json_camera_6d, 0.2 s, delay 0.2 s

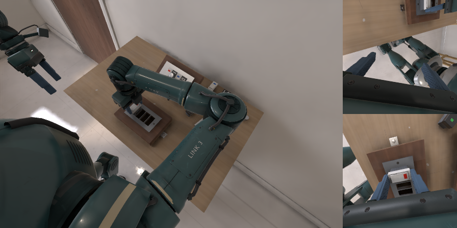R -147 -32 640, -3 43 90, 63 -69 36, 49. L -404 -107 552, 36 68 64, 40 51 -76, 110. Base. Camera 647, 2 -44 -90
{"right": {"position": [-0.147, -0.032, 0.640], "rotation": [-0.780, -0.573, 0.252, 0.626, -0.695, 0.355], "gripper": 0.049}, "left": {"position": [-0.404, -0.107, 0.552], "rotation": [0.845, -0.529, 0.085, 0.398, 0.514, -0.760], "gripper": 0.110}, "base": [0.000, 0.000, 0.000]}

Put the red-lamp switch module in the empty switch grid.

{"right": {"position": [-0.147, -0.028, 0.645], "rotation": [-0.779, -0.573, 0.255, 0.627, -0.693, 0.356], "gripper": 0.039}, "left": {"position": [-0.404, -0.107, 0.551], "rotation": [0.845, -0.529, 0.085, 0.398, 0.514, -0.759], "gripper": 0.110}, "base": [0.000, 0.000, 0.000]}
